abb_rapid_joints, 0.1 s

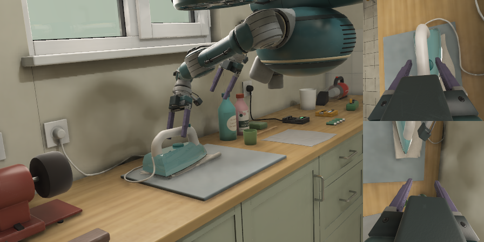R joints 93 40 -97 115 68 -66 -10, 394 -77 244, 41 22 -89, 91 -5 41, 60. L joints 69 7 -83 46 56 -106 127, 386 191 131, -18 48 -86, 98 0 -20, 64. Torso joints 681. Camera -542 1127 433, 68 -71 -19, -73 -68 -8
T_ROB_R: MoveAbsJ [92.6,40.3,-96.8,115.3,68.2,-66.1,-9.8], vmax, fine, tool0;
T_ROB_R: g_MoveTo 60.3;
T_ROB_L: MoveAbsJ [68.9,6.7,-82.5,46.4,56.2,-105.7,126.7], vmax, fine, tool0;
T_ROB_L: g_MoveTo 64.2;
Set_torso [681.0];

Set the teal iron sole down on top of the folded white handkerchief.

T_ROB_L: MoveAbsJ [71.3,7.4,-81.4,47.8,56.9,-108.7,126.2], vmax, fine, tool0;
